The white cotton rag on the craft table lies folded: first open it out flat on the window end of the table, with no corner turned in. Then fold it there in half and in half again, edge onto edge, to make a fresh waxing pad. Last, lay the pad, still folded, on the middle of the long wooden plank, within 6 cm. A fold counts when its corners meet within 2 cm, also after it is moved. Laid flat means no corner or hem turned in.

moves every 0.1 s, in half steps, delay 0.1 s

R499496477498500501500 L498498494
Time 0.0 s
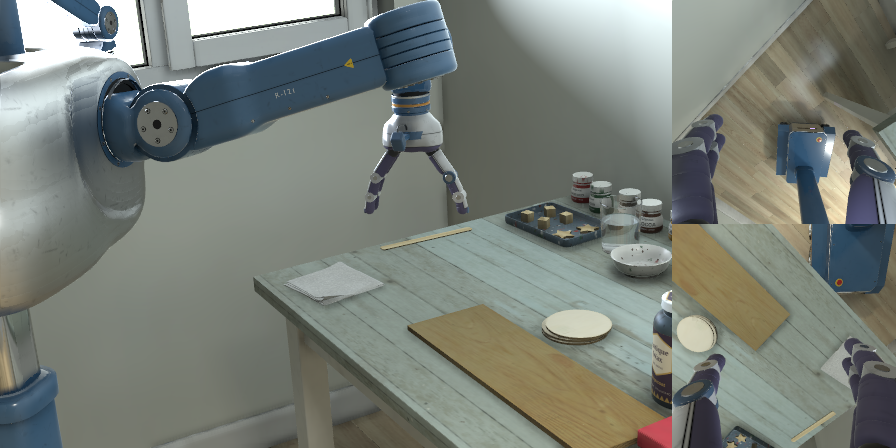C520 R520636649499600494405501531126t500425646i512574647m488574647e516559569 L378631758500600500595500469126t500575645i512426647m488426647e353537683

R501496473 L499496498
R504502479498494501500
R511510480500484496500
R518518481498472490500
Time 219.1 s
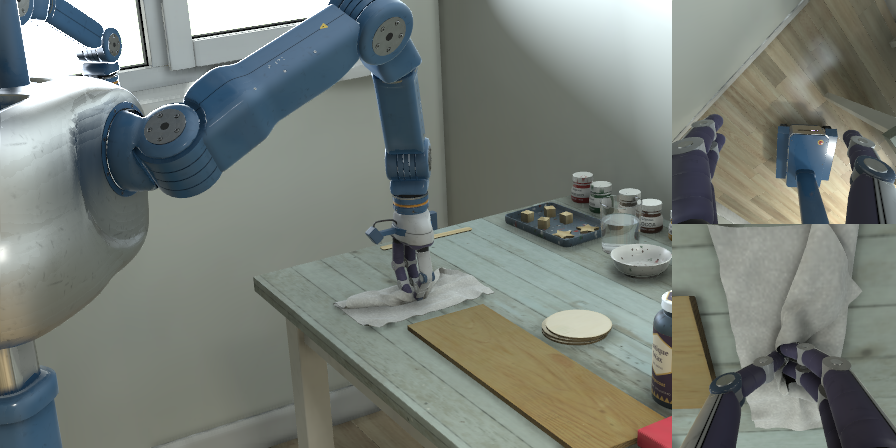C520 R519682669500600501455500589000t500492646i512504647m488503647e504558618 L378641758500600500595500469126t500575645i512426647m488426647e353548683

R499458487499494498500t500488501i500513500m500515500
R499466487497480499500t500493501i500508501m500509501
R498476490497470499500i500503500m500503500
R499480492499466498500
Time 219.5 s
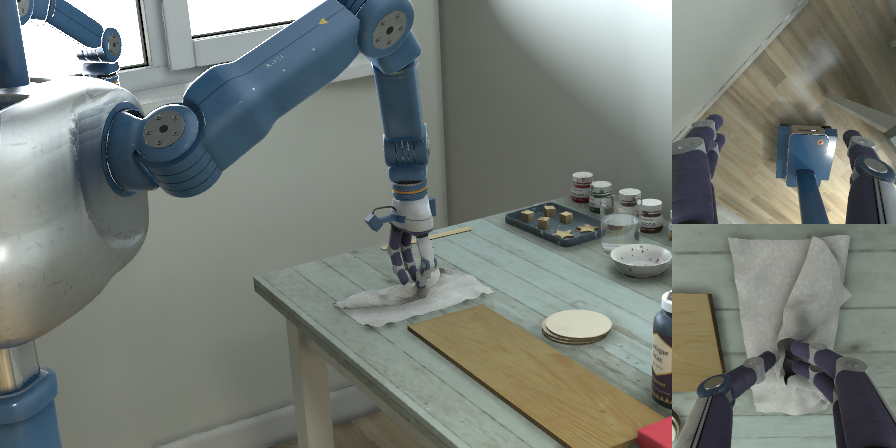C520 R519676669501600500449500586018t500482645i512517646m488517646e504554614 L378641758500600500595500469126t500575645i512426647m488426647e353548683

R499482492498464496500m500499500
R499484492498466496500
R496484495499464498500
R496486495497464499500
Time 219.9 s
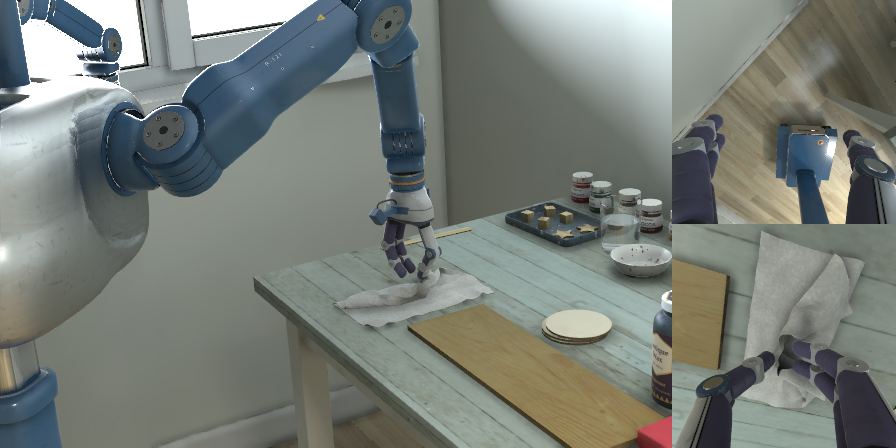C520 R519672669502600500428502570019t500481646i512517646m488517646e504552613 L378641758500600500595500469126t500575645i512426647m488426647e353548683

R495486498497466497500
R496488500498466496500
R494490501499464498500
R494492501497466499500
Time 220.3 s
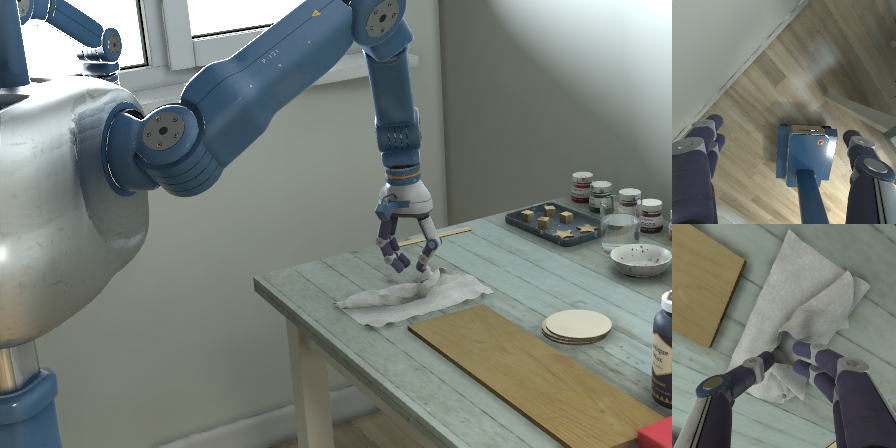C520 R518670671504600500414503551019t500481646i512517646m488517646e502550614 L378641758500600500595500469126t500575645i512426647m488426647e353548683

R494492502497466497500
R494492502498466496500
R494494502499470498500
R497494497497476499500
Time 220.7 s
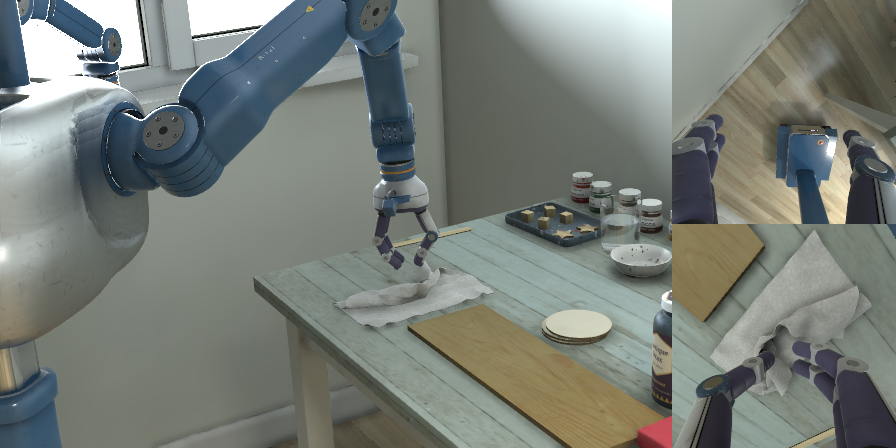C520 R517669674506600500403506523019t500481646i512517646m488517646e499549617 L378641758500600500595500469126t500575645i512426647m488426647e353548683

R498496494497484499500
hold
hold
R500496491
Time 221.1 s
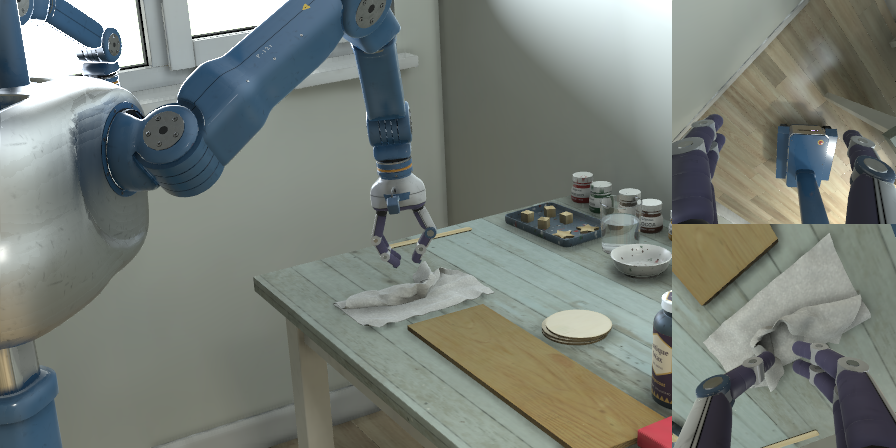C520 R516669675506600499401506510019t500481646i512517646m488517646e498548619 L378641758500600500595500469126t500575645i512426647m488426647e353548683

hold
R500508491
R498530490502500504500
R498548490501500506500
R499556492
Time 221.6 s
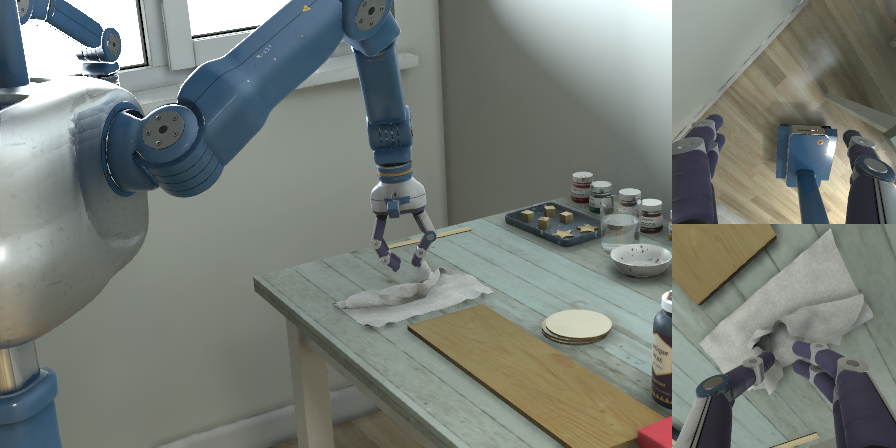C520 R516672675505600500401505510019t500481646i512517646m488517646e498550621 L378641758500600500595500469126t500575645i512426647m488426647e353548683

R497552493501502502500
R497536493
R499520492500500500500
R500506489
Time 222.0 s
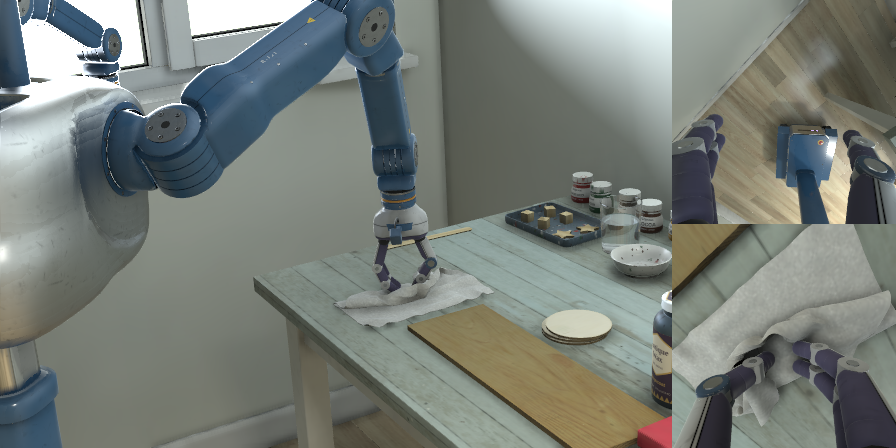C520 R515683675502600500401502511019t500481646i512517646m488517646e498557627 L378641758500600500595500469126t500575645i512426647m488426647e353548683

hold
Rt500501500i500501501
Rm500501501
R510502489t500487500i500515502m500516501
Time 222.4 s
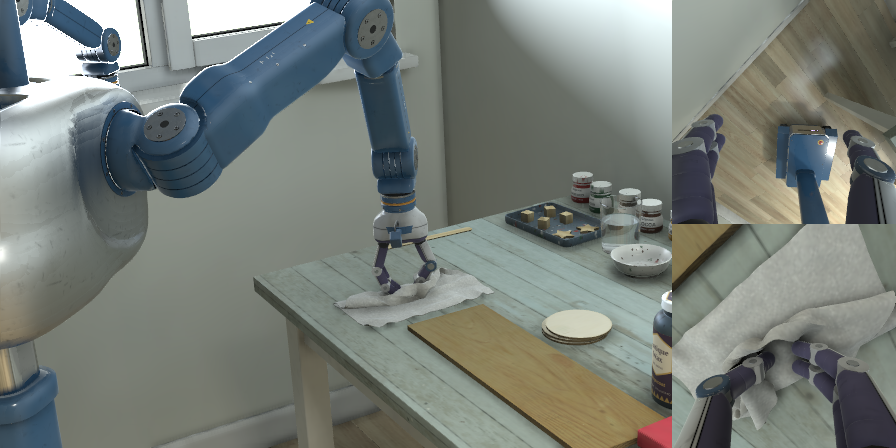C520 R515684675502600500401502510017t500482645i512516646m488516646e498558627 L378641758500600500595500469126t500575645i512426647m488426647e353548683

R527502486t500471499i500531500m500531499
R541502484t500455497i500547498m500546497
R546502485t500457497i500559492m500557491
R544504485t500461497i500558488m500554488
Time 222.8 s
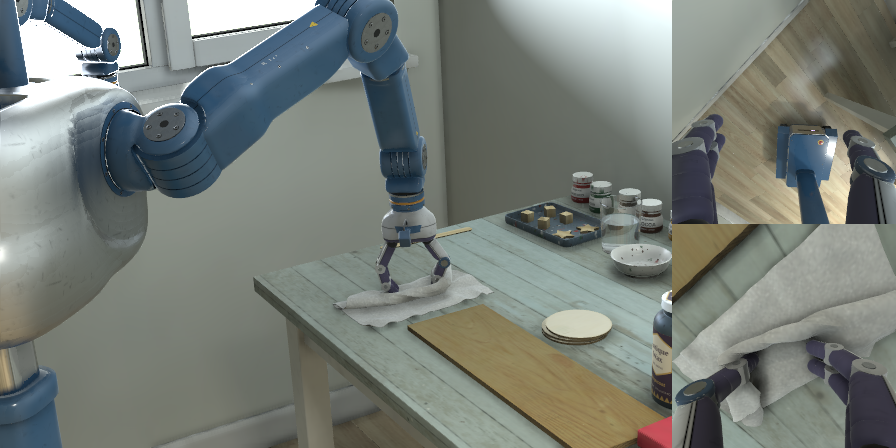C520 R520683675502600500401502510065t500457645i512538646m488541646e500559625 L378641758500600500595500469126t500575645i512426647m488426647e353548683

R545502487t500468495i500546485m500525495
R536496489t500486497i500509498m500499504
Rt500500501i500485508m500487508
Rt500506503i500480511m500488506
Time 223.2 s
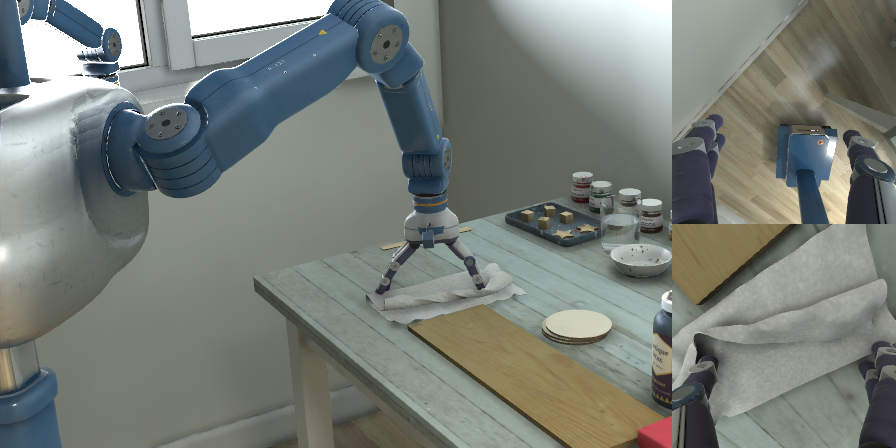C520 R529684674501600500401501510126t500418642i512595635m488585640e503562623 L378641758500600500595500469126t500575645i512426647m488426647e353548683

Rt500507503i500486507m500493503
Rt500505502i500493504m500496502
Ri500494503
Ri500494503
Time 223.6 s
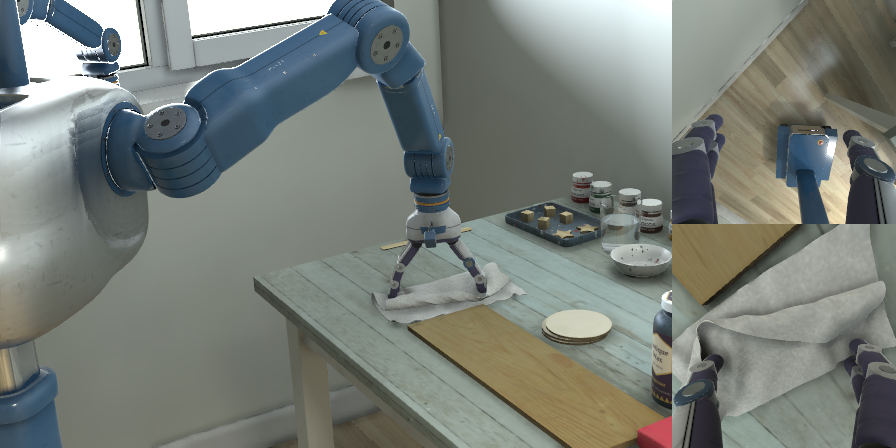C520 R529684674502600500401502510126t500424645i512578645m488575646e503562623 L378641758500600500595500469126t500575645i512426647m488426647e353548683

Rt500501500i500493502m500498500
R500494491t500512500i500485501m500488500
R500488491m500488500
R500478491499502498500t500511500i500488500m500489500
R500468489500504500500t500507500i500489500m500489500
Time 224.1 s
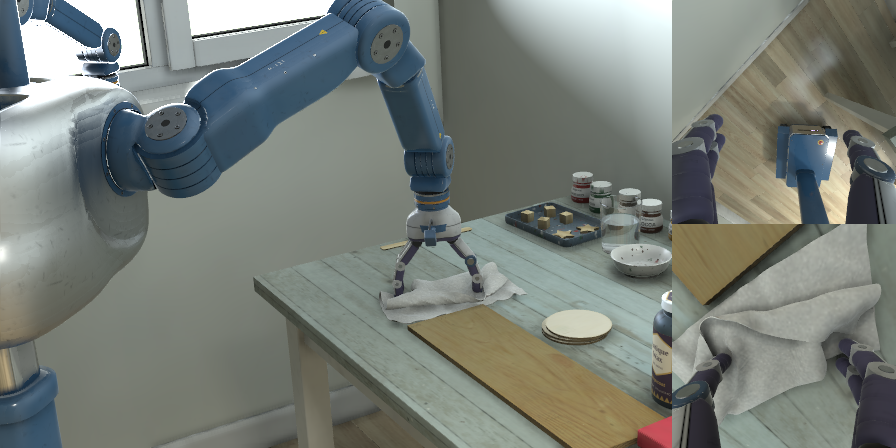C520 R529683674501600500401501510118t500432646i512567647m488566647e503562623 L378641758500600500595500469126t500575645i512426647m488426647e353548683

R504466489500506500500t500506500i500489500m500489500
R509472492499508498500t500505500i500488500m500489500
R515480494499510498500t500506500i500489500m500489500
R517488495499508498500t500507500i500488500m500489500
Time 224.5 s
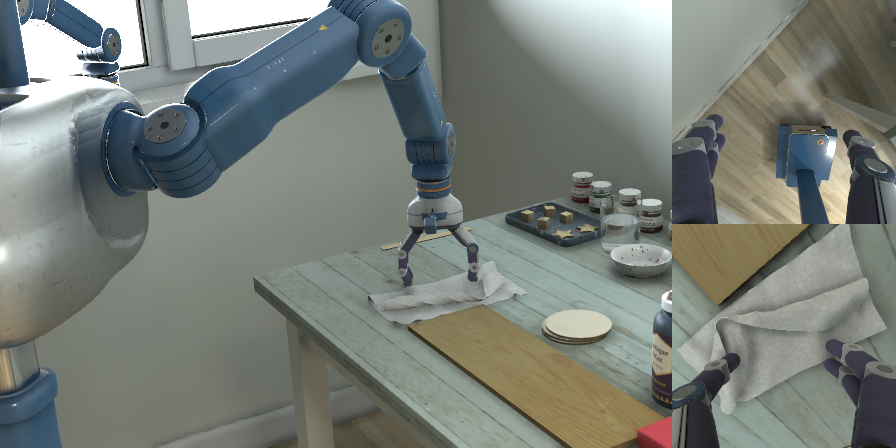C520 R530677674502600500401502514091t500443646i512551647m488551647e504559619 L378641758500600500595500469126t500575645i512426647m488426647e353548683

R520492496499508498500t500508500i500488500m500489500
R520494496499508498500t500509500i500488500m500488500
R517494495499508498500t500509500i500488500m500488500
R519494494499508498500t500509500i500488500m500488500
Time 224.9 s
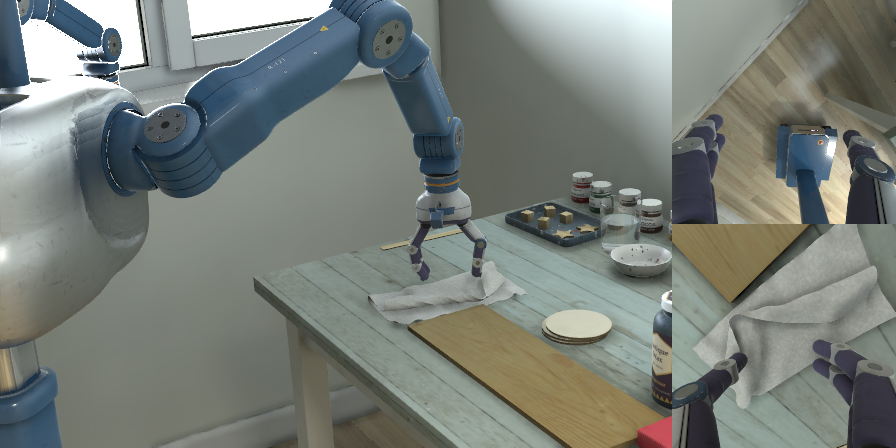C520 R534676675502600500402502519072t500450646i512539647m488540647e504560620 L378641758500600500595500469126t500575645i512426647m488426647e353548683

R520494496499508498500t500509500i500488500m500487500
R520494496499508498500t500511500i500494500m500494500
R519494494499508498500t500512500i500494500m500494500
R519496494499508498500t500513500
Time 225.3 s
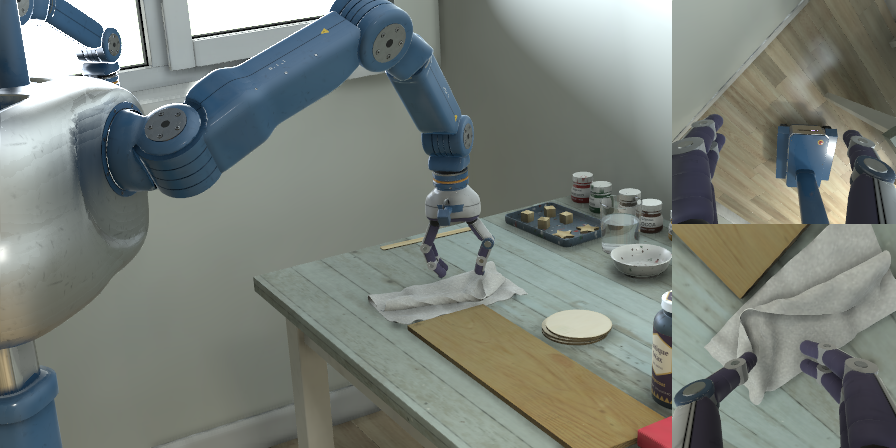C520 R538676676503600500403503524047t500461646i512525647m488525647e504561621 L378641758500600500595500469126t500575645i512426647m488426647e353548683

R517500495499508498500t500502499m500497499
R513506494499508498500t500509497i500491498m500491498
R508512492499508498500t500505500i500499500m500499500
R503512492499506498500t500509498i500495498m500495499
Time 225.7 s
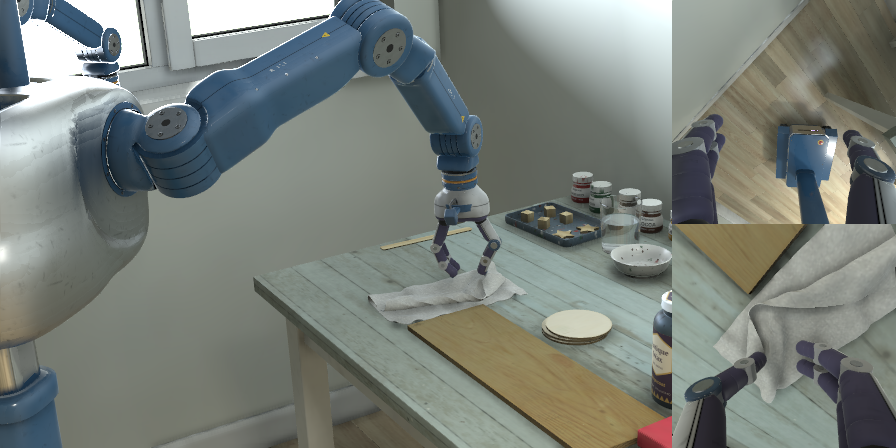C520 R542677676503600499405503530030t500473645i512520647m488520646e504564622 L378641758500600500595500469126t500575645i512426647m488426647e353548683

R499512492499504498500t500515496i500491497m500491497
R499514492t500500501i500503501m500503501
R500512491
R500512491m500507502
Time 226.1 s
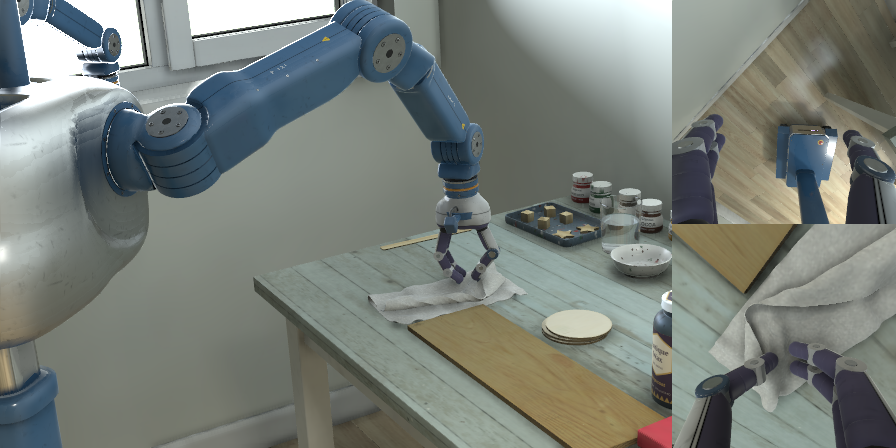C520 R543680677504600499406504533011t500485643i512513644m488514645e504566624 L378641758500600500595500469126t500575645i512426647m488426647e353548683

R500510491
R498510490
R498506490i500501500
Rm500501500
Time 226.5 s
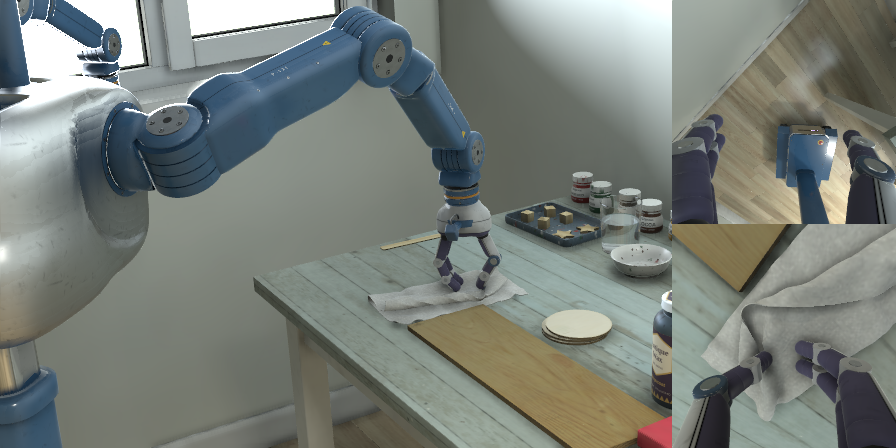C520 R543683677504600499406504533024t500479646i512520646m488520646e504568626 L378641758500600500595500469126t500575645i512426647m488426647e353548683

hold
Ri500503501m500502501
Rt500499500m500503501
R510502487t500486500i500517501m500517501
R526504480499502503500t500470498i500533499m500532499
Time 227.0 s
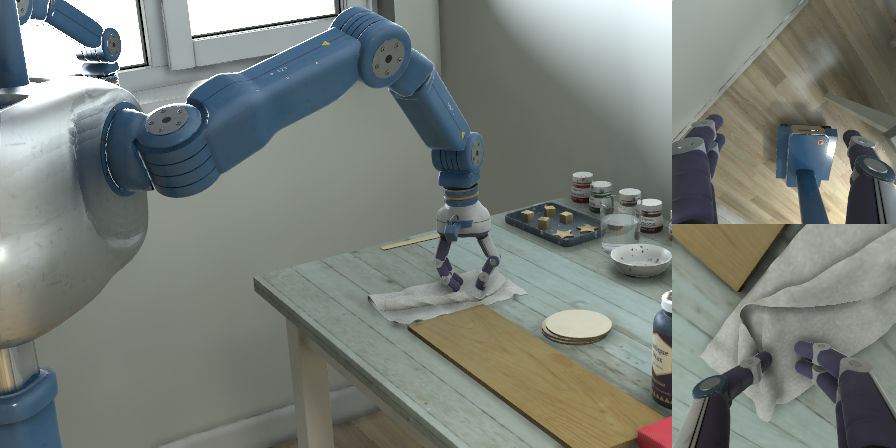C520 R543683677504600499406504533024t500478646i512519646m488520646e504568626 L378641758500600500595500469126t500575645i512426647m488426647e353548683

R535504476500502504500t500455496i500549496m500548496
R539506474t500461498i500559491m500558491
R538504477t500476501i500553486m500553486
R536500478t500489502i500536486m500536486
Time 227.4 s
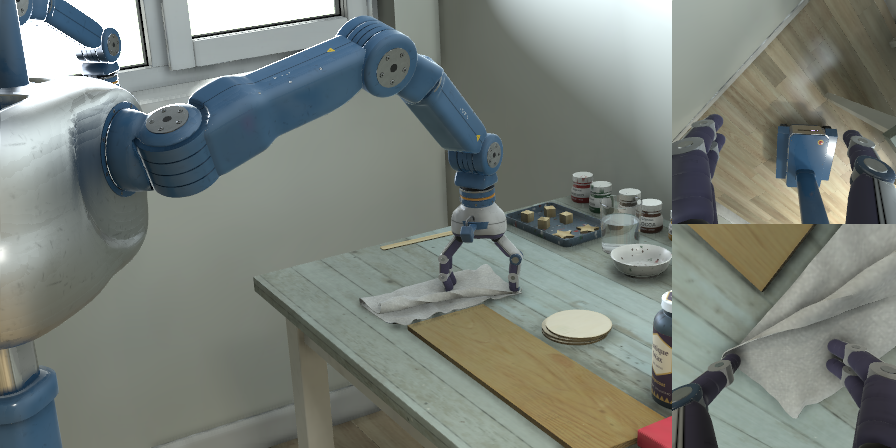C520 R548684675501600500406501533095t500443645i512555646m488555646e506572624 L378641758500600500595500469126t500575645i512426647m488426647e353548683

R526498480t500495501i500509497m500500502
Rt500496499i500484510m500481511
R503500488i500477513m500478512
Rm500486506
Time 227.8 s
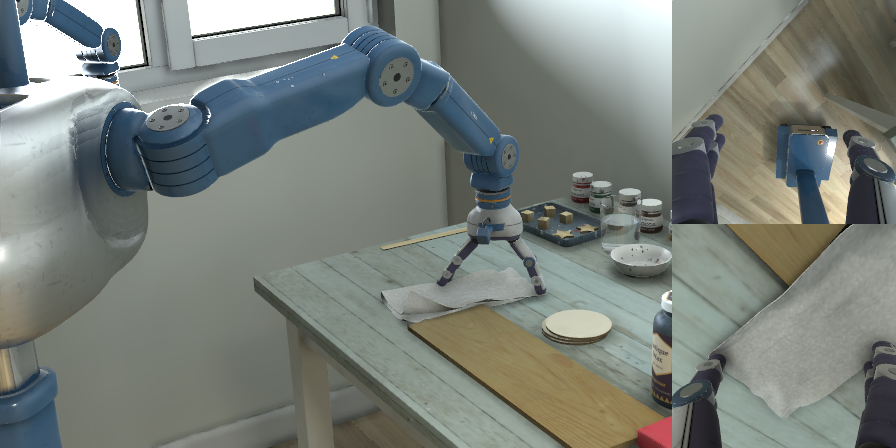C520 R555684673502600500406502533126t500426646i512595635m488592637e507575624 L378641758500600500595500469126t500575645i512426647m488426647e353548683

Ri500490504m500491504
Ri500492503m500492503
Rt500502501i500492503m500492503
Ri500492503m500492503
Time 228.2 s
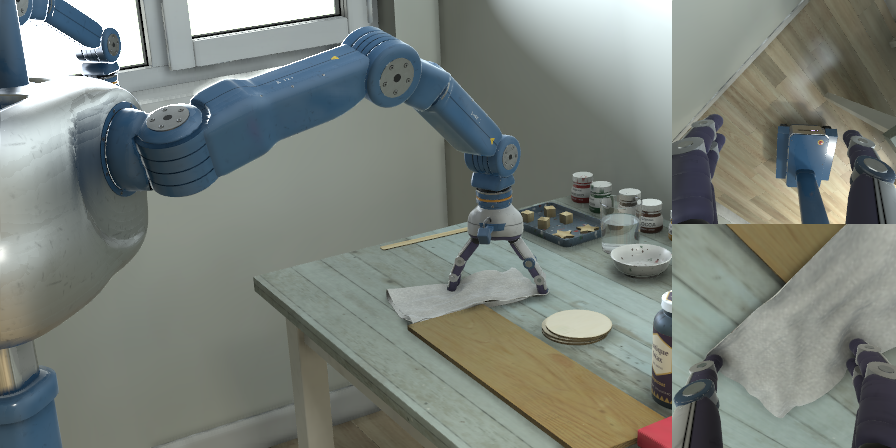C520 R555684673501600500406501533126t500423644i512577645m488577645e507575624 L378641758500600500595500469126t500575645i512426647m488426647e353548683

R500500489t500503501
Ri500493503m500493503
hold
Ri500494502
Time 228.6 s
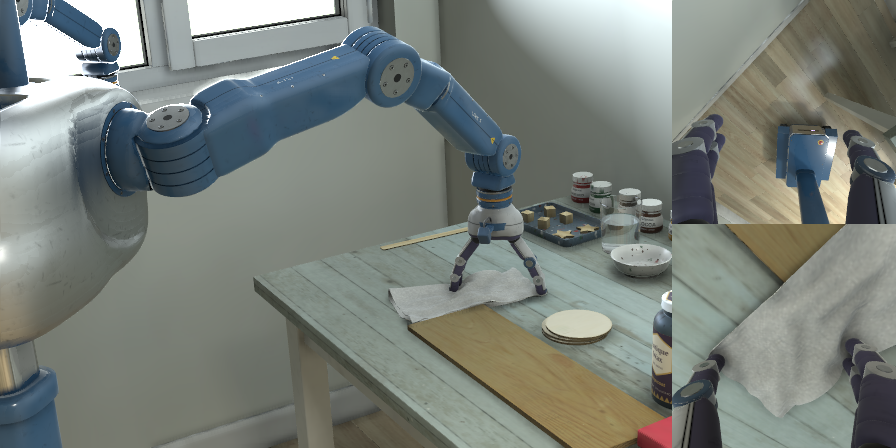C520 R555684672501600500406500533126t500425645i512574647m488573647e507575624 L378641758500600500595500469126t500575645i512426647m488426647e353548683

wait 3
R500494489t500503500i500494501m500494501
R500484489t500512500i500488500m500488500
R500468489t500512500
R500454489499498498500t500510500i500491499m500491499
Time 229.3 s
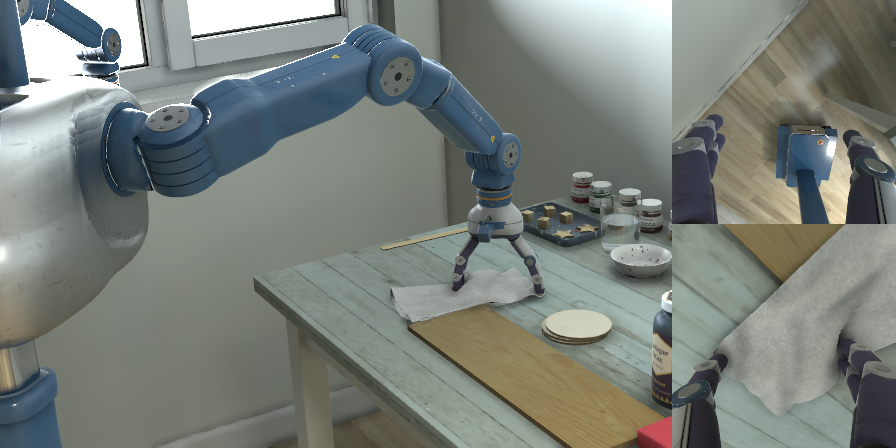C520 R555683672501600500406501533119t500430646i512566648m488566648e507574623 L378641758500600500595500469126t500575645i512426647m488426647e353548683

R495454489499488498500t500507500i500490499m500491499
R490462487499478498500t500506500i500490500m500490500
R485468485498470501500t500506500i500489500m500489500
R479470483498466501500t500507500i500488500m500488500
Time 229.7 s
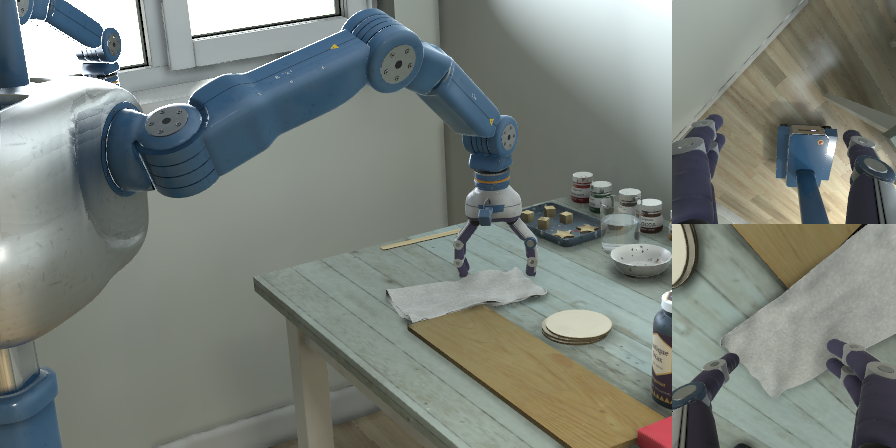C520 R554675672502600500403502524094t500442646i512553647m488554647e508568619 L378641758500600500595500469126t500575645i512426647m488426647e353548683

R472474482498468501500t500508500i500489500m500489500
R470476480498468501500t500508500i500488500m500489500
R470478480499466503500t500508500i500495500m500489500
R472480480499466503500t500508500i500495500m500495500
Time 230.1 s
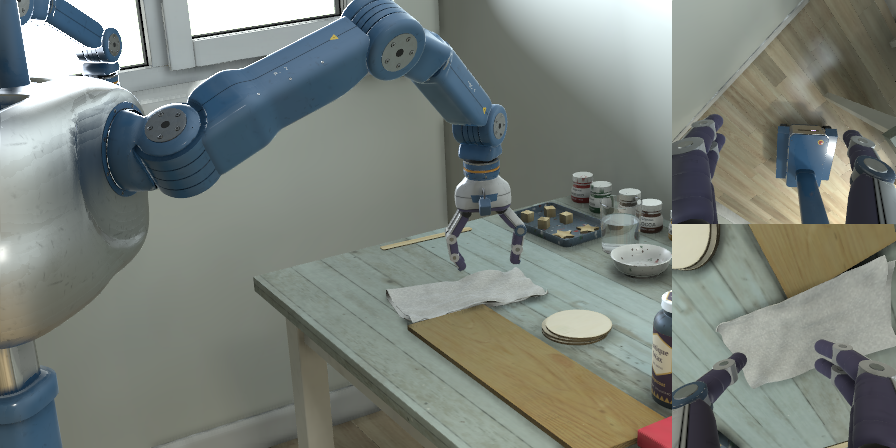C520 R550671671501600500400501502075t500450646i512541647m488542647e508562614 L378641758500600500595500469126t500575645i512426647m488426647e353548683

R470480480499468503500t500509500i500496500m500496500
R472482480498470501500t500510500
R477482482498474501500t500503499i500495499m500494499
R482486484498482501500t500512498i500488498m500488498
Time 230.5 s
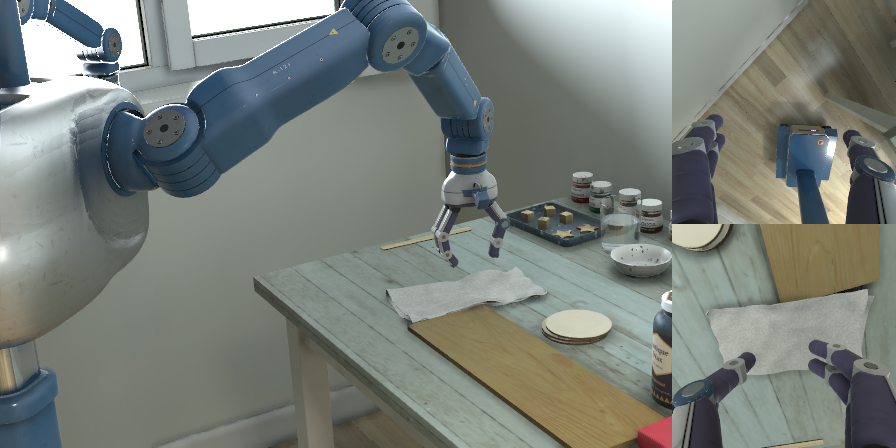C520 R543667669499600500404500474056t500461646i512534647m488534647e508558609 L378641758500600500595500469126t500575645i512426647m488426647e353548683

Rt500505499i500497499m500497499
R495494489500498500500t500501500i500503500m500504500
Ri500506501m500506501
hold
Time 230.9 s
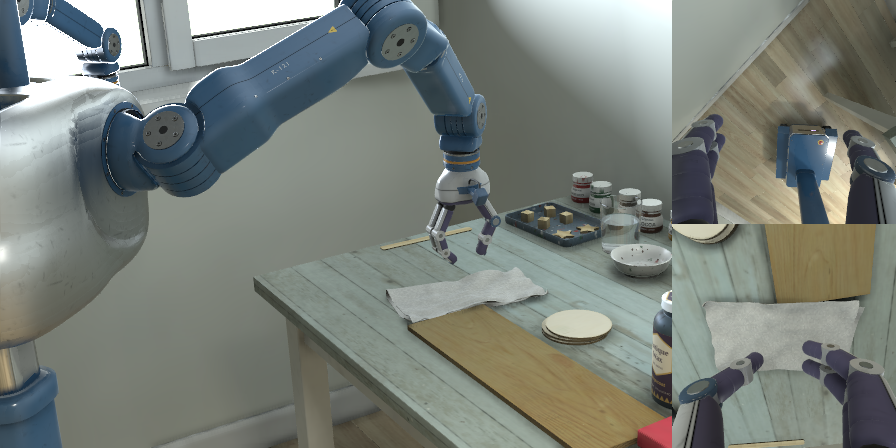C520 R541665668499600500406499465044t500468645i512529646m488529646e508557607 L378641758500600500595500469126t500575645i512426647m488426647e353548683

R500500489t500494500i500507500m500507500
R504516494t500483500i500518500m500518500
R508534503t500472500i500528500m500529500
R510548509t500478500i500525500m500526500
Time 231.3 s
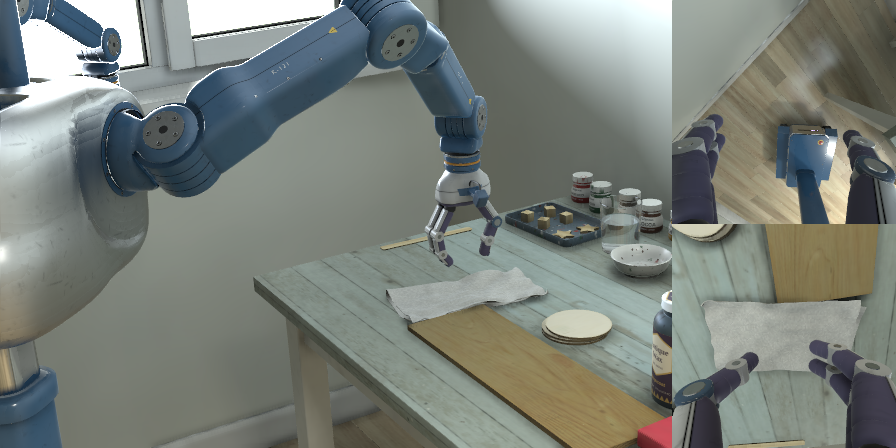C520 R541667668499600500406499466061t500460645i512539647m488538647e508558608 L378641758500600500595500469126t500575645i512426647m488426647e353548683

R511554510t500484500
R505546507t500492500
R500532504m500502500
R496524500t500499500
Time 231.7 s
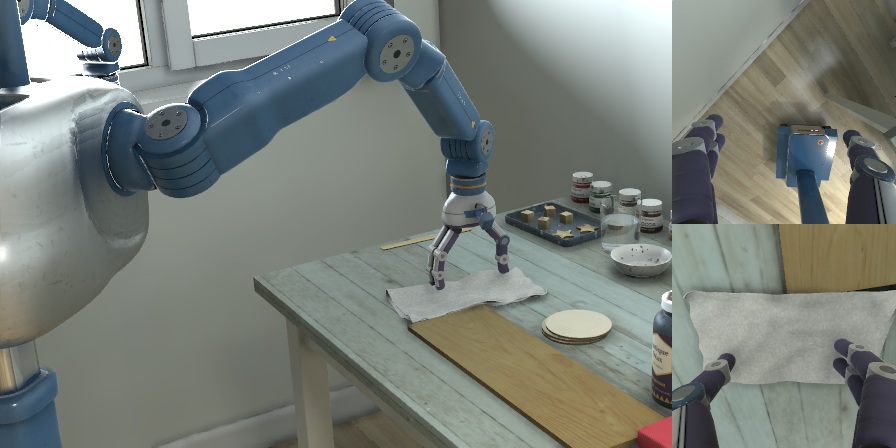C520 R543677672499600499406499465109t500437646i512562647m488563647e507565619 L378641758500600500595500469126t500575645i512426647m488426647e353548683

R492520501
R487512506
R483502512
R483496512
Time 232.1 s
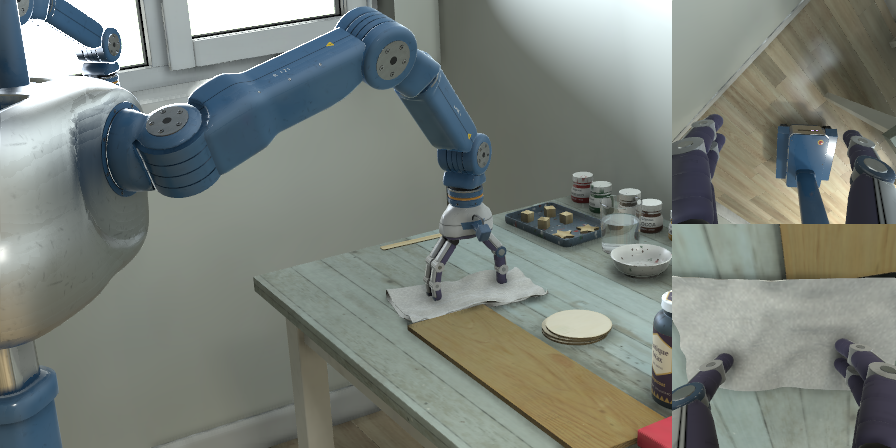C520 R542683675499600500406499465112t500434646i512563647m488564647e505568624 L378641758500600500595500469126t500575645i512426647m488426647e353548683

R483496512
R482496510
R483496512
R484496513
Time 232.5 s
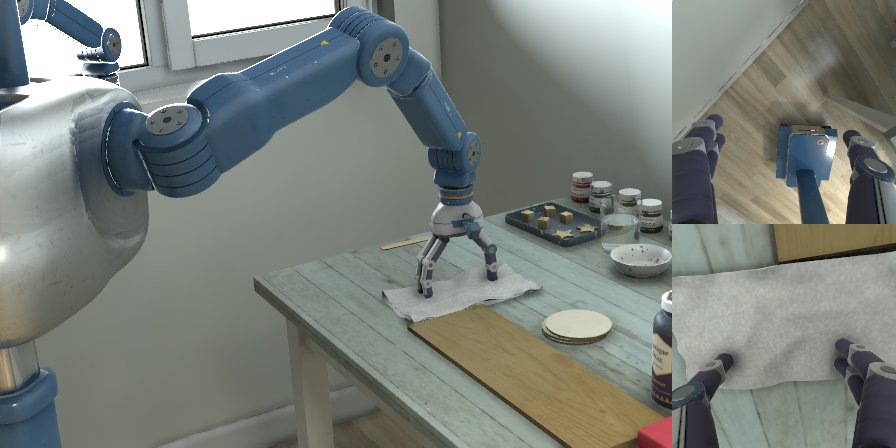C520 R538684679499600500406499465112t500434646i512563647m488564647e503568627 L378641758500600500595500469126t500575645i512426647m488426647e353548683

R484496513
R483496512
R483496512
R484496513
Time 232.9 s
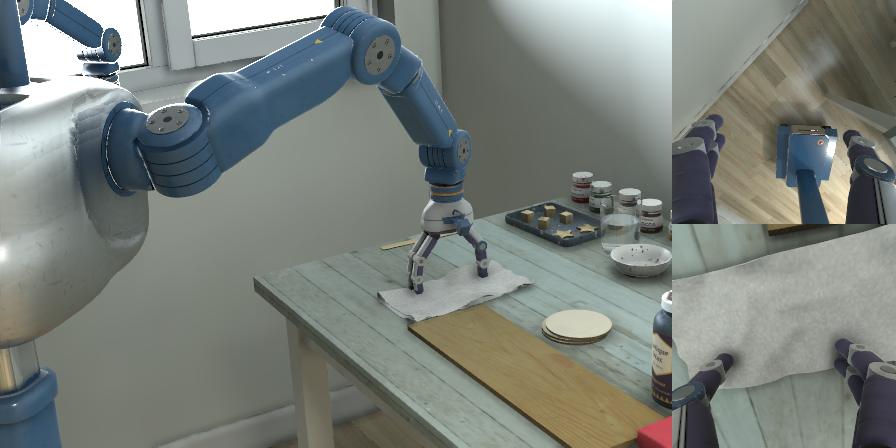C520 R535683684499600500406499466112t500434646i512563647m488564647e500568631 L378641758500600500595500469126t500575645i512426647m488426647e353548683

R483494512
R486478508
R492462501
R502454484
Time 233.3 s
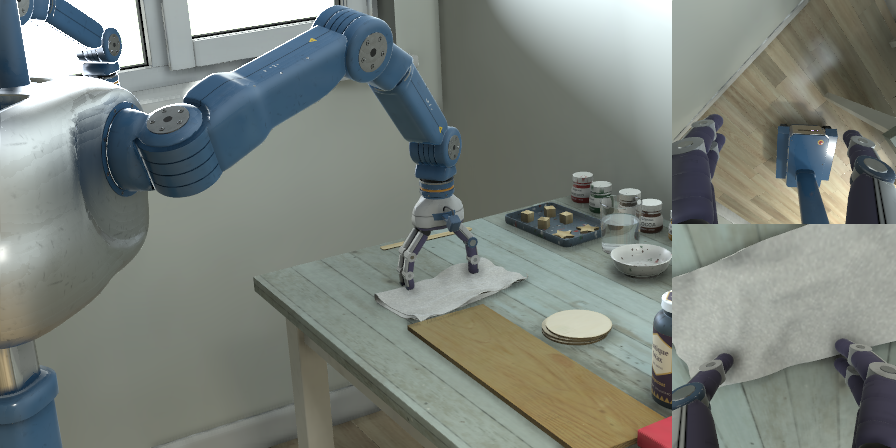C520 R531683687499600500406499465112t500434646i512563647m488564647e497567634 L378641758500600500595500469126t500575645i512426647m488426647e353548683

R511454465499500498500
R521460447
R528466438
R530468433
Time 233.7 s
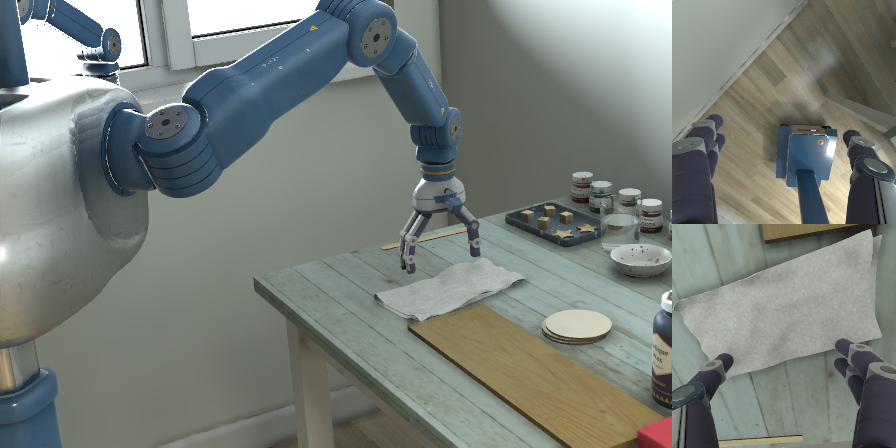C520 R532674685500600500406500465112t500434646i512563647m488564647e500560626 L378641758500600500595500469126t500575645i512426647m488426647e353548683

R529468431
R525472437
R522476445
R512484462
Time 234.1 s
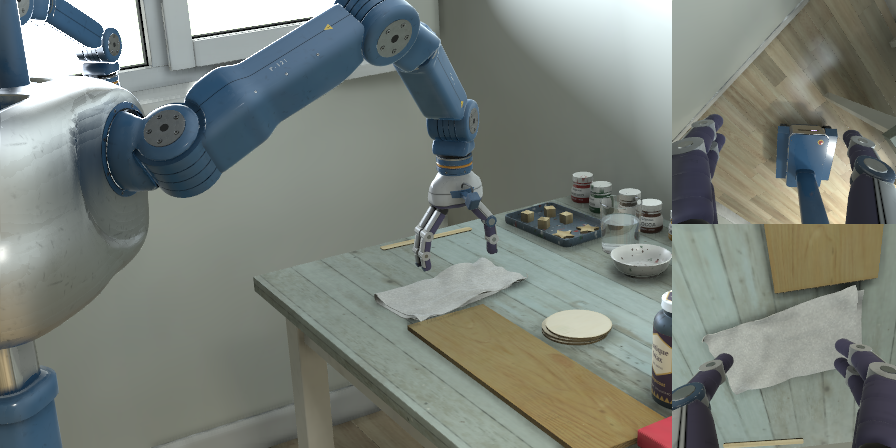C520 R538668672499600501406500465112t500434646i512563647m488564647e507557611 L378641758500600500595500469126t500575645i512426647m488426647e353548683

hold
hold
hold
hold
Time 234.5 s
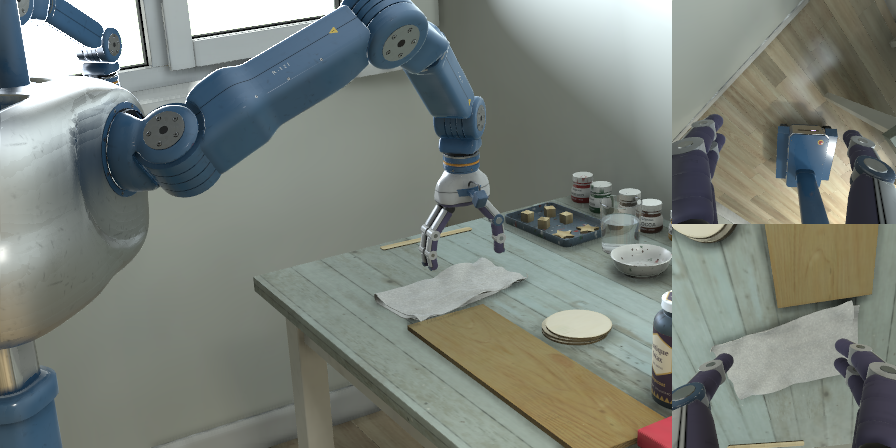C520 R541666668500600500406500465112t500434646i512563647m488564647e509557607 L378641758500600500595500469126t500575645i512426647m488426647e353548683

R496500495500496500500t500507500i500494500m500495500
R491504504500492500500t500513500i500488500m500489500
R486504508500492500500i500488500m500489500
R486506508500492500500t500507500i500488500m500489500
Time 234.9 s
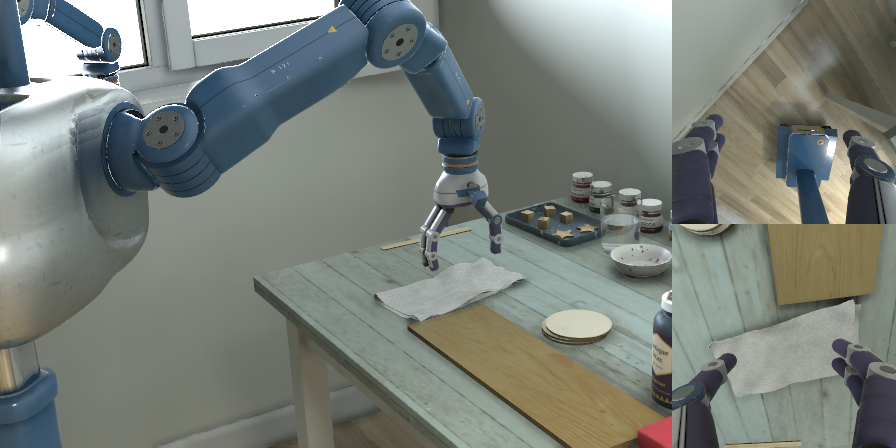C520 R540667669500600500407500462101t500441646i512558647m488560647e508557609 L378641758500600500595500469126t500575645i512426647m488426647e353548683

R488508507500490500500t500504500i500488500m500489500
R491512504498490501500t500504500i500488500m500489500
R493514503500490500500t500506500i500488500m500489500
R494514501500490500500t500508500i500490500m500488500
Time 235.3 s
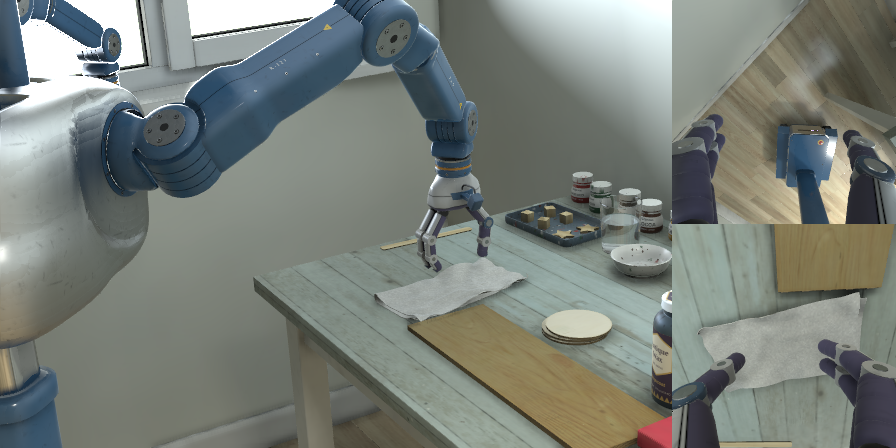C520 R538669673499600500410499456081t500448646i512545647m488548647e506558615 L378641758500600500595500469126t500575645i512426647m488426647e353548683

R495516498499492498500t500509500i500495500m500495500
R496518495499492498500t500509500i500496500m500495500
R497518497500490500500t500510500i500498500m500496500
R497518497500490500500t500502500i500496500
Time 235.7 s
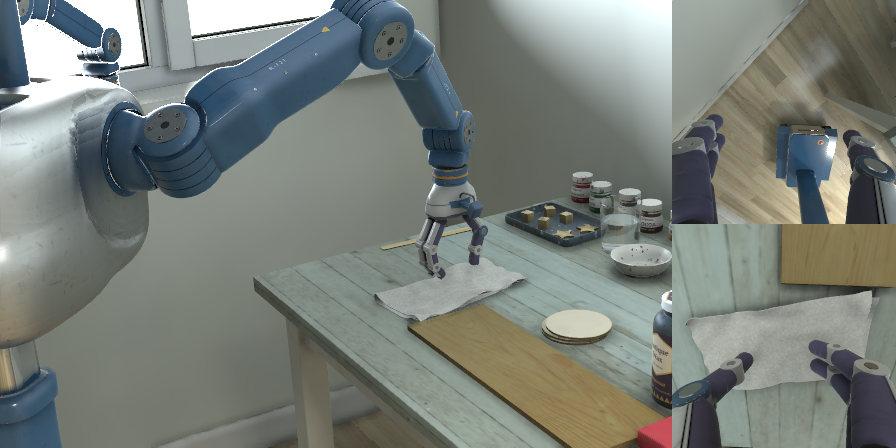C520 R536674675500600499414499449060t500458646i512535647m488537647e505560619 L378641758500600500595500469126t500575645i512426647m488426647e353548683

R498518494500492500500t500509498i500491498m500490498
R497518493500492500500t500504499i500498499m500497499
R498518494t500512498i500495499m500493499
R498518494t500499501i500505501m500504501
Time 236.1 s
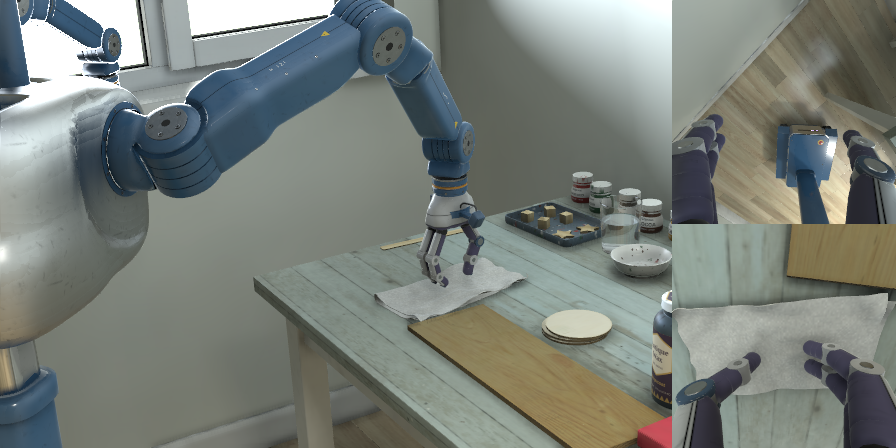C520 R536679676499600500418499442045t500467645i512528646m488529646e504563622 L378641758500600500595500469126t500575645i512426647m488426647e353548683

R499518494
R499518494
hold
hold
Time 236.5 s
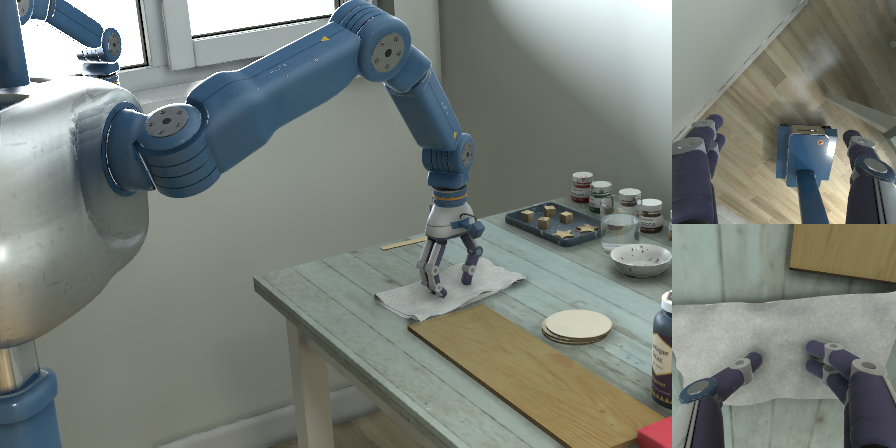C520 R536684676499600500419499442048t500467645i512532646m488532647e503566625 L378641758500600500595500469126t500575645i512426647m488426647e353548683

R500502489
hold
Rt500505500i500496500m500495500
hold
Ri500495500
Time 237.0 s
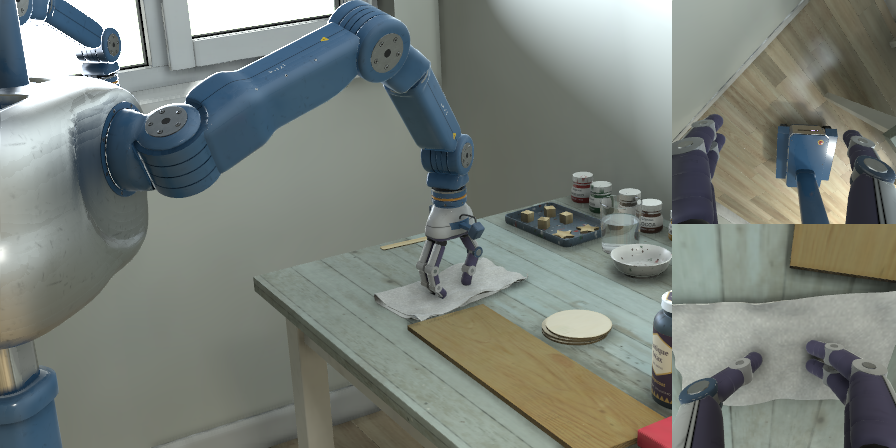C520 R536684676499600500419499442046t500468645i512531646m488531647e503566625 L378641758500600500595500469126t500575645i512426647m488426647e353548683

Rt500505500i500495500m500495500
Rt500505500m500495500
Rt500505500i500496500m500495500
Rt500505500i500496500m500495500
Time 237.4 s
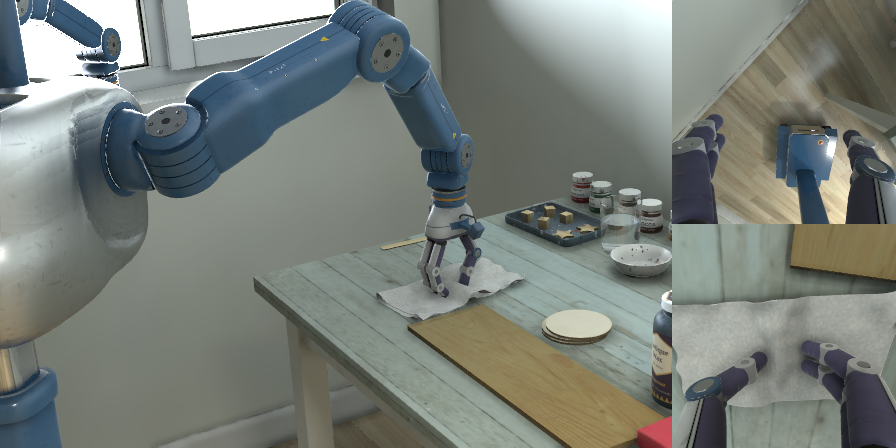C520 R536684676499600500419499442035t500474645i512526646m488526646e503566625 L378641758500600500595500469126t500575645i512426647m488426647e353548683

Rt500505500i500496500m500495500
Rt500505500i500496500m500495500
Rt500504500i500496500m500496500
Rt500504500i500496500m500496500
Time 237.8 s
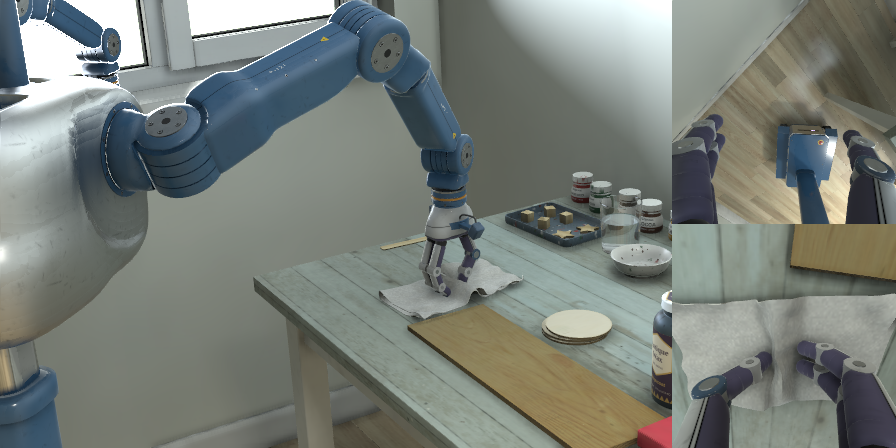C520 R536684676499600500419500442026t500478645i512523646m488521646e503566625 L378641758500600500595500469126t500575645i512426647m488426647e353548683

Rt500504500i500496500m500496500
Rt500504500i500502500m500496500
Rt500504501m500496501
Rt500504501i500503501m500496501
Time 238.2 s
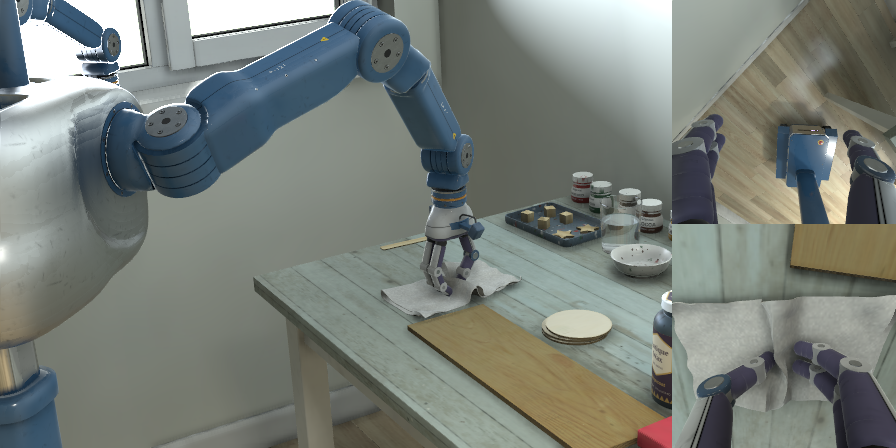C520 R536684676499600500419499442018t500483645i512519646m488517646e503566625 L378641758500600500595500469126t500575645i512426647m488426647e353548683

Rt500504501m500496501
Rt500505500m500495500
Rt500505500m500494500
Rt500505500m500494500
